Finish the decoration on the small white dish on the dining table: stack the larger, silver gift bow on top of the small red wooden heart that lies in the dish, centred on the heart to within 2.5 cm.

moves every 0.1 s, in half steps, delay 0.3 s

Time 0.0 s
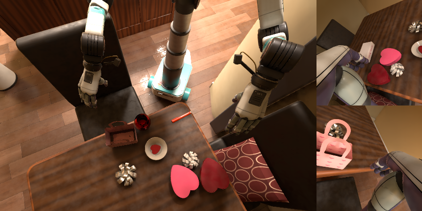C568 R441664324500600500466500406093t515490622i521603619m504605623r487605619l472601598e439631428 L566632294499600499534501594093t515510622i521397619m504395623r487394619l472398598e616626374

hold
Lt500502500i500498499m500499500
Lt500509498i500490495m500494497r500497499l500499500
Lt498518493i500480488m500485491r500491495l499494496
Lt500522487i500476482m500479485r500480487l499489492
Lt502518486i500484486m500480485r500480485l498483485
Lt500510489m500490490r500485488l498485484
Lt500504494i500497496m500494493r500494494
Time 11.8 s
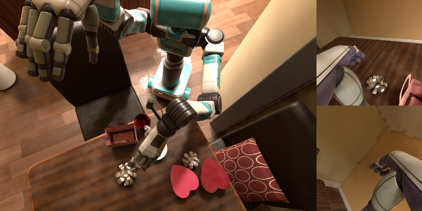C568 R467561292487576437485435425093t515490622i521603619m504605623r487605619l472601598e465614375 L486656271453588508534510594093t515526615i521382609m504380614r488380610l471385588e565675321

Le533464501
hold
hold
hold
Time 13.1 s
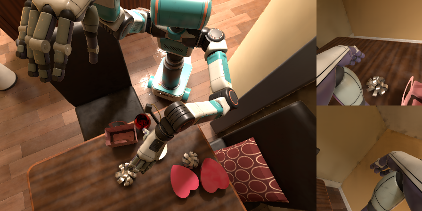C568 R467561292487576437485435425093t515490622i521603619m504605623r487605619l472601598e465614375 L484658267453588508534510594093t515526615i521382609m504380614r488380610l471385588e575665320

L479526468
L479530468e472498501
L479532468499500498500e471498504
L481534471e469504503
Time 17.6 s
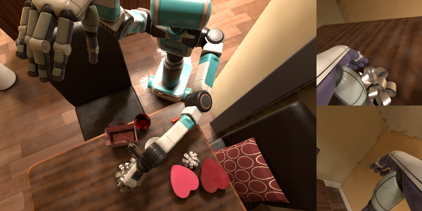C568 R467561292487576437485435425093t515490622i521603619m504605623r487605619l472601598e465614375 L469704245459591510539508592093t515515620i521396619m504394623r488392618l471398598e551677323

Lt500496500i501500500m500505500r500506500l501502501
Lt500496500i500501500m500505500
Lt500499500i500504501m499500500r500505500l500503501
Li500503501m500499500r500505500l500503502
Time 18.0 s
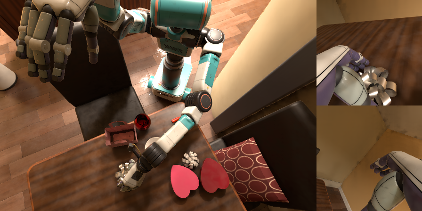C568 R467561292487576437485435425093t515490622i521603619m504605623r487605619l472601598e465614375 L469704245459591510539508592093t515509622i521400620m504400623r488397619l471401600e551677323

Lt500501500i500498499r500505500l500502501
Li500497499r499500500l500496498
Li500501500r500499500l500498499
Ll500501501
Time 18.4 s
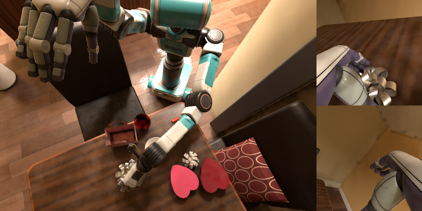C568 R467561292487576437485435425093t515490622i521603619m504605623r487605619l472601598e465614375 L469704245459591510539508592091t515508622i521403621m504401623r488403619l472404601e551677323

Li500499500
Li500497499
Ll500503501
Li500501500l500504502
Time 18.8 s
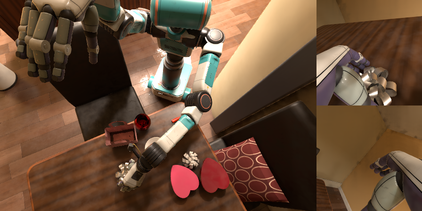C568 R467561292487576437485435425093t515490622i521603619m504605623r487605619l472601598e465614375 L469704245459591510539508592092t516509622i521403621m504401623r488403619l472404601e551677323

Li500504501l500503501
Li500503501l500501500
Li500498499l500503501
Li500497499l500504501
Li500501500
Li500503501l500501500
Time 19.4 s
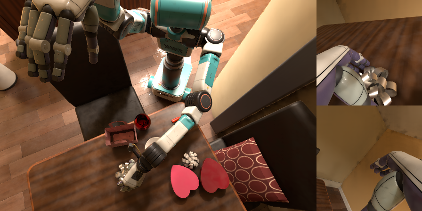C568 R467561292487576437485435425093t515490622i521603619m504605623r487605619l472601598e465614375 L469704245459591510539508592092t516509622i521403621m504401623r488403619l472409603e551677323

Li500499500l500498500
hold
Li500499500
Li500504501l501503501
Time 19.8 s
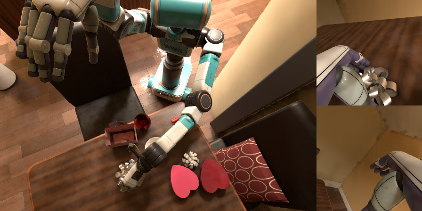C568 R467561292487576437485435425093t515490622i521603619m504605623r487605619l472601598e465614375 L469704245459591510539508592092t516509622i521403621m504401623r488403619l472412604e551677323

Ll501504501
Li500504501l500504501
Ll500503501
Li500502500l500501500
Li500502500
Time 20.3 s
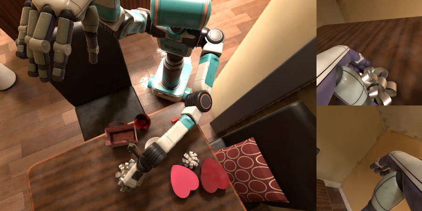C568 R467561292487576437485435425093t515490622i521603619m504605623r487605619l472601598e465614375 L469704245459591510539508592091t516509622i521404621m504401623r488403619l473414605e551677323

Li500503501l500502501
Li500505501l500499500
Li500508501
Lt500494501i500509501m500502500r500502500l500496499
Lt500489502i500509501m500503500
Lt500488502r500502501
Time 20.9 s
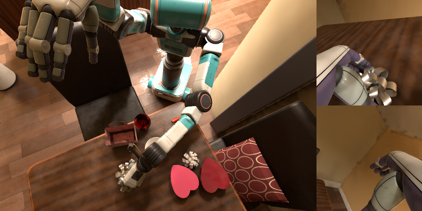C568 R467561292487576437485435425093t515490622i521603619m504605623r487605619l472601598e465614375 L469704245459591510539508592090t516509622i521408622m504401623r488403619l472416606e551677323

Lr500503501
Lr500502500
Lr499500500
hold
L501494502r500501500
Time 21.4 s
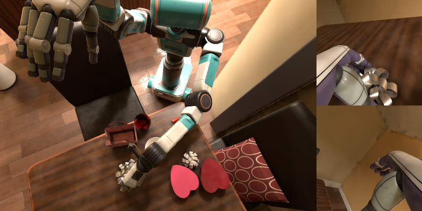C568 R467561292487576437485435425093t515490622i521603619m504605623r487605619l472601598e465614375 L469704245459591510539508592086t516508622i522411623m504403623r488405619l472412605e551677323

L501488502
L500482500
L500478500i499507500r500501500l500501500
L503474501i499505500m500501500r500501500
L503474503t499498500i500503500m500502500l500502501
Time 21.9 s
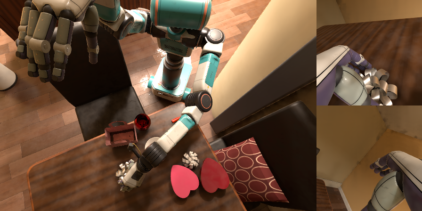C568 R467561292487576437485435425093t515490622i521603619m504605623r487605619l472601598e465614375 L469702245459591510539507592080t516503623i522413623m504404623r487406619l472412605e551677323

L504476505t499506498i500501500r500501500l500497499
L503482503t499503498i500503500m500504500r500505500l501500500
Lt500501499i500503500m500505500r500505500l500503501
Lt500497500i500504500m500505500r500505500l500503501
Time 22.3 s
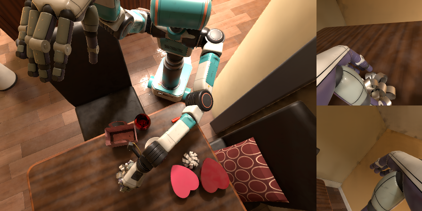C568 R467561292487576437485435425093t515490622i521603619m504605623r487605619l472601598e465614375 L470697245459591510539507592070t515497624i521420623m504405623r487407619l472414605e551674323

Lt500496500i500505500m500505500r500505500l500503501
Lt500495500i500506500m500505500r500505500l500504501
Lt500494500i500506500m500505500r500505500l500504501
Lt500494500i500506500m500505500r500505500l500504501
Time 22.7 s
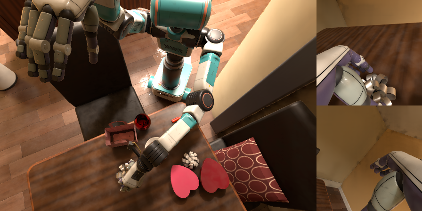C568 R467561292487576437485435425093t515490622i521603619m504605623r487605619l472601598e465614375 L470696246459591510539508592067t515499622i521424623m504410623r487412619l472415606e552674323

Lt500494500i500506500m500505500r500505500l500504501
Lt500494500i500506500m500505500r500505500l500505501
Lt500494500i500507499m500505500r500505500l500505501
Lt500494500i500507499m500505500r500505500l500505501
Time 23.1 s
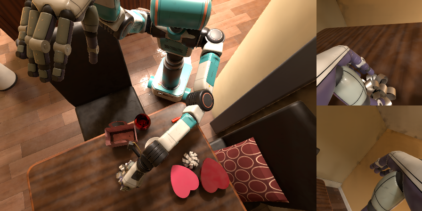C568 R467561292487576437485435425093t515490622i521603619m504605623r487605619l472601598e465614375 L470696246459591510539508592053t515492622i521431623m504416623r488418619l472420607e552674323

Lt500494500m500505500r500505500l500505500
Lt500495500m499505500r500505500l500504500
Lt500494500i500502500m499505500r500505500l500504500
Lt500494500i500504499m500505500r500505500l500506500
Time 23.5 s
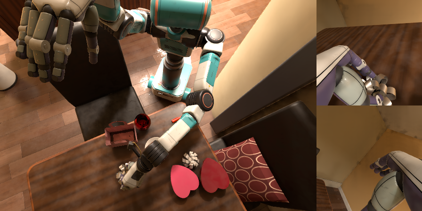C568 R467561292487576437485435425093t515490622i521603619m504605623r487605619l472601598e465614375 L470696246459591510539508592038t515485622i521440622m505423623r488425619l472426608e552674323

Lt500494500i500504499m500505500r500505500l500506500
Lt500494499i500504499m500505500r500505500l501505500
Lt500494499m500505500r500505500l501505500
Lt500494500i500502499m500505500r500505500l500505500
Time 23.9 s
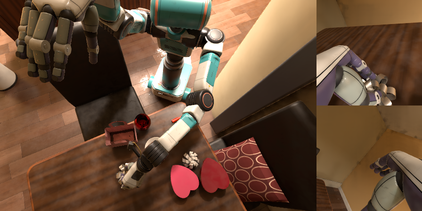C568 R467561292487576437485435425093t515490622i521603619m504605623r487605619l472601598e465614375 L470696246459591510539508592027t515478622i521443622m504429623r488431619l472433608e552674323

Li500502499m500505500r500505500l500505500
Lt499496500m500505500r500505500l500506500
Lt499495500i500493502m500505500r500505500l500505499
Lt500494500m500505500r500505500l500505499
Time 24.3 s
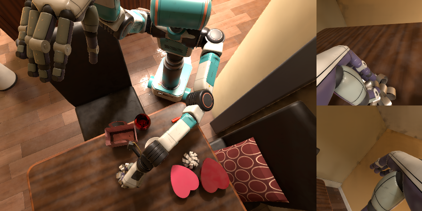C568 R467561292487576437485435425093t515490622i521603619m504605623r487605619l472601598e465614375 L470696246459591510539508592015t516471622i521447620m504435623r488437619l472439608e552674323

Lt500494500m500505500r500505500
Lt500494500i500499500m500505500r500505500l500501500
Lt500495500i500503499m500505500r500504500
Lt500495500i500501500m500505500r500503500
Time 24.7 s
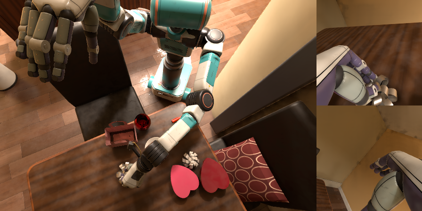C568 R467561292487576437485435425093t515490622i521603619m504605623r487605619l472601598e465614375 L470696246459591510539508592009t515465622i521441622m504441623r488443619l472445607e552674323

Lt500495500i500499501m500504500
hold
Li500501500
Li500504499
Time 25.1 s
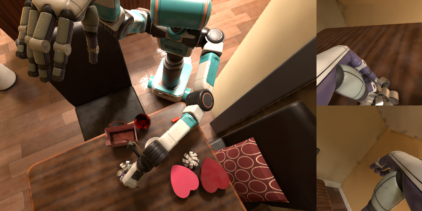C568 R467561292487576437485435425093t515490622i521603619m504605623r487605619l472601598e465614375 L470696246459591509539508592000t515459622i521442622m504447623r488448620l472446607e552674323

Lt500505500i500502500m500494500r500494500l500495501
Lt500508500i500498501m500493499r500495499l500493501
L500502500t500511500i500493502m500487500r500491500l500489501
L500502500t500512500i500490501m500488500r500489500l501493500
L498504501499500498500t499515500i500489501m500488501r500486500l499489500
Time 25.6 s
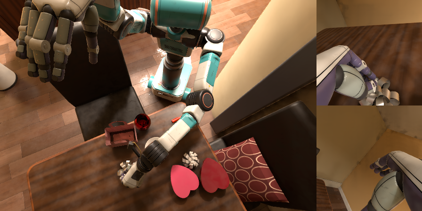C568 R467561292487576437485435425093t515490622i521603619m504605623r487605619l472601598e465614375 L470696246459591510539508592000t515459622i521443622m504446623r488446620l472443607e552674323

L497506499t499519499i500489500m500490500r500491500l500488499
L499508498501498497500t499522499i500489500m500490500r500489500l500487499
L500512500t498525499i500489500m500489500r500488500l501488498
L498516501501500497500t497525499i500489500m500489500r500487500l500489498
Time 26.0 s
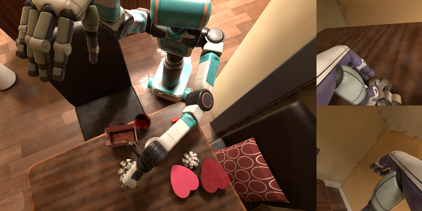C568 R467561292487576437485435425093t515490622i521603619m504605623r487605619l472601598e465614375 L470696245460591509539508592023t516470621i521432623m504431623r488432619l472431608e551674323

L497520499501500497500t497525498i500489500m500489500r500487500l500490497
L495526498500498496500t496521498i500489499m500489500r500488500l500492497
L497520497498498496500t498508500i500489498m500489500r500489500l500492497
L497512499498500496500t500499503i500489498m500489500r500489500l500492497
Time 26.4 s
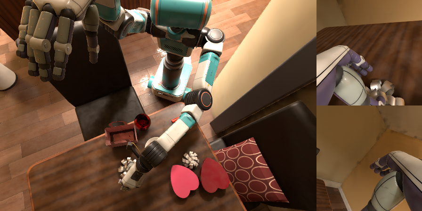C568 R467561292487576437485435425093t515490622i521603619m504605623r487605619l472601598e465614375 L470697245461592510538506592063t517496620i521418623m504418623r487418619l472416606e550673323

L498514501501500497500t501497503i500490497m500489499r500492500l499491496
L498516501501498497500t501502502i500490497m500489499r500491500l500491495
L500516500t500507499i500490496m500489498r500491498l500492495
L500512500t500510496i500488494m500489496r500487496l500490494
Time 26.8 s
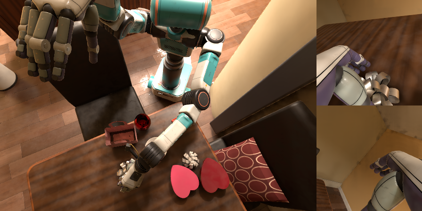C568 R467561292487576437485435425093t515490622i521603619m504605623r487605619l472601598e465614375 L469702245464593510538505592088t514508620i521404621m504404623r487404620l472406602e548674324

L500510500t501511495m500489494r500487494l500493495
L500506500t500510496i500492495m500490494r500489494l499490492
L501502502t497507497i500494495r500493495l500494495
L501500502t499503498l500495496
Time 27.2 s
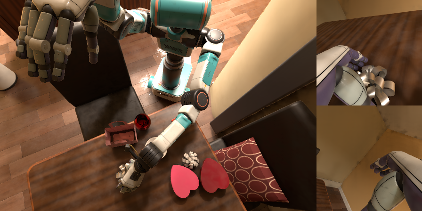C568 R467561292487576437485435425093t515490622i521603619m504605623r487605619l472601598e465614375 L469706245465593510537504593093t515515619i521391616m504390620r487391617l472394596e547675325

hold
hold
Lt501497501i500502502m500503502r500502502l500503503
Lt501495503i500503503m500506504r500504503l500505504
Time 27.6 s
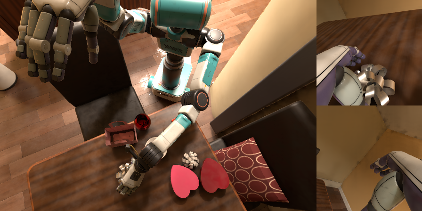C568 R467561292487576437485435425093t515490622i521603619m504605623r487605619l472601598e465614375 L469707245465593510537504593093t514523616i521384611m504382615r487382611l472387590e547676325

Li500504503r500504503l500505504
Li500505503m500505503r500505503l500505504
Lt500499500i500506504m500505503r500505503l500505504
Li500505503m500505503r500505503l500505504
Lt500498500i500505503m500505502r500504503l500505503
